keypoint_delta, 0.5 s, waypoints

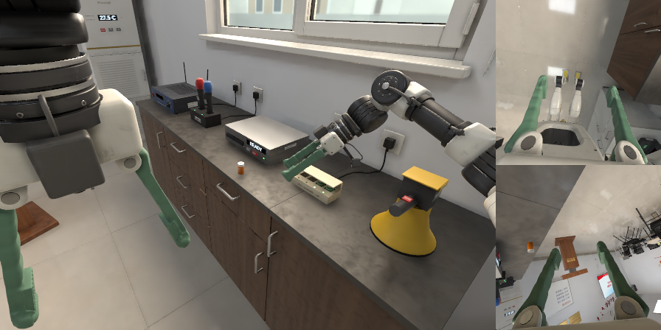R 121 392 634, -75 67 1, -17 -17 -97, 78. L -134 214 167, 0 100 0, 80 0 60, 124. Camera 567, 0 51 86, 100 0 0

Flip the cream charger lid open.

R447532553518516490559555503 L499500500501500500501500500
